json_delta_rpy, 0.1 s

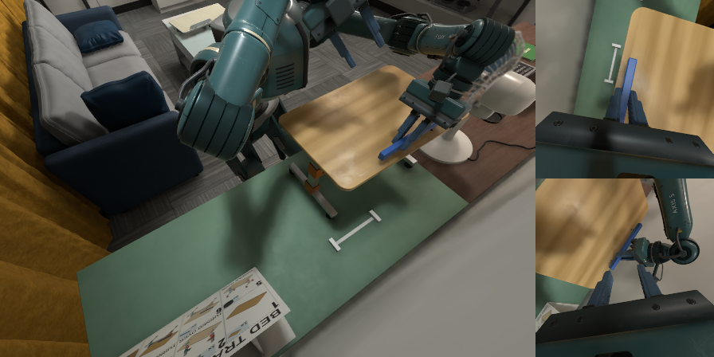R 329 -109 447, 63 21 -74, 58 50 64, 44. L 470 -106 277, -14 -37 -92, -93 38 -1, 13. Base. Camera 445 -571 697, -34 43 -83, 82 57 -4

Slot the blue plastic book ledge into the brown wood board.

{"left": {"position": {"x": -0.4, "y": -0.3, "z": -1.6}, "grip": 0.00}}
